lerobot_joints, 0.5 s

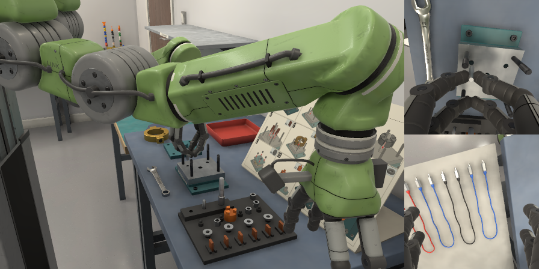R joints 35 5 62 40 128 137 3, 480 -478 171, 0 0 -100, 0 100 0, 126, tips 18 -74 147, 18 74 147, -18 74 147, -18 -74 147. L joints -22 -17 23 109 131 142 -14, 366 50 87, 4 -13 -99, 96 29 0, 2, tips 18 8 146, 18 -10 147, -18 -5 145, -18 5 145. Torso joints 838. Base. Camera 283 -794 481, 13 92 -38, 99 -14 -1
{"right_j1.pos": 35.1, "right_j2.pos": 5.5, "right_j3.pos": 62.2, "right_j4.pos": 39.6, "right_j5.pos": 128.3, "right_j6.pos": 137.0, "right_j7.pos": 3.1, "right_grip.pos": 100, "right_thumb_x.pos": 18.4, "right_thumb_y.pos": -73.9, "right_thumb_z.pos": 146.7, "right_index_x.pos": 18.4, "right_index_y.pos": 73.7, "right_index_z.pos": 146.7, "right_middle_x.pos": -18.4, "right_middle_y.pos": 73.7, "right_middle_z.pos": 146.7, "right_ring_x.pos": -18.4, "right_ring_y.pos": -73.7, "right_ring_z.pos": 146.7, "left_j1.pos": -22.5, "left_j2.pos": -16.6, "left_j3.pos": 22.7, "left_j4.pos": 109.0, "left_j5.pos": 131.2, "left_j6.pos": 141.9, "left_j7.pos": -13.6, "left_grip.pos": 1, "left_thumb_x.pos": 18.4, "left_thumb_y.pos": 8.1, "left_thumb_z.pos": 146.3, "left_index_x.pos": 18.4, "left_index_y.pos": -9.7, "left_index_z.pos": 146.6, "left_middle_x.pos": -18.4, "left_middle_y.pos": -5.1, "left_middle_z.pos": 145.1, "left_ring_x.pos": -18.4, "left_ring_y.pos": 5.1, "left_ring_z.pos": 145.1, "t1.pos": 838.3, "forward.pos": 0.0, "left.pos": 0.0, "turn_left.pos": 0.0}

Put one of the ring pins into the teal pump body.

{"right_j1.pos": 35.1, "right_j2.pos": 5.4, "right_j3.pos": 62.3, "right_j4.pos": 39.7, "right_j5.pos": 128.2, "right_j6.pos": 137.0, "right_j7.pos": 3.1, "right_grip.pos": 100, "right_thumb_x.pos": 18.4, "right_thumb_y.pos": -73.8, "right_thumb_z.pos": 146.7, "right_index_x.pos": 18.4, "right_index_y.pos": 73.6, "right_index_z.pos": 146.7, "right_middle_x.pos": -18.4, "right_middle_y.pos": 73.6, "right_middle_z.pos": 146.7, "right_ring_x.pos": -18.4, "right_ring_y.pos": -73.6, "right_ring_z.pos": 146.7, "left_j1.pos": -22.5, "left_j2.pos": -16.4, "left_j3.pos": 21.4, "left_j4.pos": 109.0, "left_j5.pos": 132.5, "left_j6.pos": 139.7, "left_j7.pos": -12.1, "left_grip.pos": 0, "left_thumb_x.pos": 18.4, "left_thumb_y.pos": -8.9, "left_thumb_z.pos": 137.7, "left_index_x.pos": 18.4, "left_index_y.pos": 16.0, "left_index_z.pos": 133.4, "left_middle_x.pos": -18.4, "left_middle_y.pos": 15.3, "left_middle_z.pos": 133.0, "left_ring_x.pos": -18.4, "left_ring_y.pos": -15.3, "left_ring_z.pos": 133.0, "t1.pos": 838.3, "forward.pos": 0.0, "left.pos": 0.0, "turn_left.pos": 0.0}
